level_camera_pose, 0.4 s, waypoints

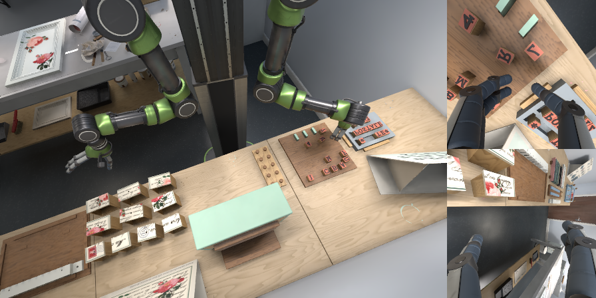R -625 717 306, -67 65 -36, -57 -76 -31, 126, tips 0 -75 146, 12 74 147, -12 74 147. L 467 877 506, -3 100 -3, 52 4 85, 31, tips 0 25 145, 12 -24 146, -12 -23 147. Base. Camera 1799, -9 89 45, 100 10 0
R344679326433565464443424469126t500500500i500500500m500500500 L617719377497600497552504585031t500500500i500500500m500500500 B500500500

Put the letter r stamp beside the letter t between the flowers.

R344679327433565464443424469126 L604721375497600498580504561032m500501500
